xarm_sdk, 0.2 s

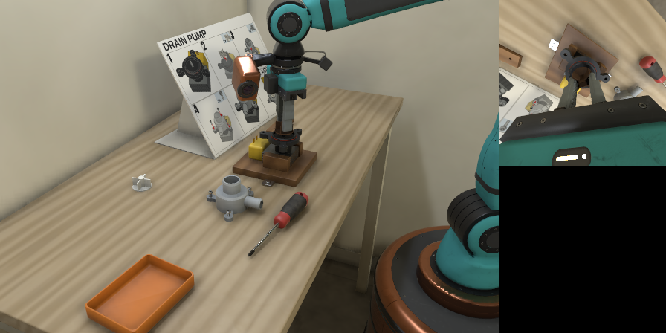R 563 69 113, 0 0 -100, -46 89 0, 23. Camera 508 1040 526, 12 -87 -48, -99 -13 0
arm.set_servo_cartesian([563.3, 69.4, 113.2, -179.8, 0.0, -152.6])
arm.set_gripper_position(177)

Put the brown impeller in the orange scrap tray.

arm.set_servo_cartesian([569.2, 85.0, 141.9, -179.8, 0.0, -152.6])
arm.set_gripper_position(0)
